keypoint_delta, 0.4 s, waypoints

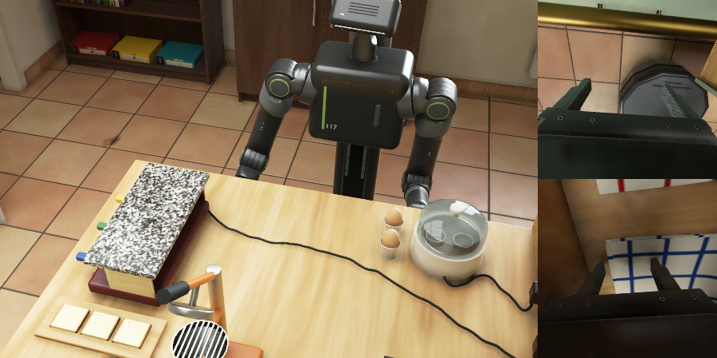R -164 1637 1385, 1 100 3, -27 3 -96, 70. L 424 1440 1248, 0 100 0, -96 0 27, 110. Camera 2025, -1 66 75, 100 1 0

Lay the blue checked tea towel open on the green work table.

R499509500 L500500500500500500500500500
